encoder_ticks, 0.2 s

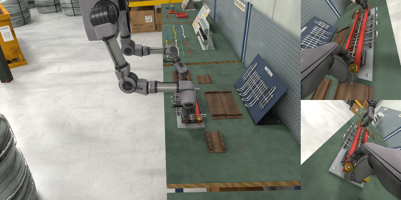R joints 10 6 78 42 -87 -90, 426 -214 65, 1 -1 -100, 5 100 -1, 36, tips 15 21 124, 23 73 126, 5 72 125, -11 41 63, -27 38 57. L joints -2 10 90 41 -68 -59, 418 251 67, -1 0 -100, -61 79 0, 36, tips 15 -21 124, 23 -72 125, 5 -72 125, -11 -40 63, -27 -39 56. Torso joints 709. Base. Camera 341 -1437 955, -8 85 -52, 100 5 -7
2160,2115,2937,2530,1058,1021,36,15,21,124,23,73,126,5,72,125,-11,41,63,-27,38,57,2030,2164,3075,2518,1279,1379,36,15,-21,124,23,-72,125,5,-72,125,-11,-40,63,-27,-39,56,709,0,0,2048

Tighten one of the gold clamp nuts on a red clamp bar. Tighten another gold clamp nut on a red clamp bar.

2258,2087,2802,2472,922,778,36,15,21,124,23,72,126,5,72,125,-12,41,65,-27,38,58,1966,2110,3123,2341,1417,1649,37,15,-20,124,23,-73,125,5,-73,125,-12,-40,65,-27,-38,59,709,0,0,2048
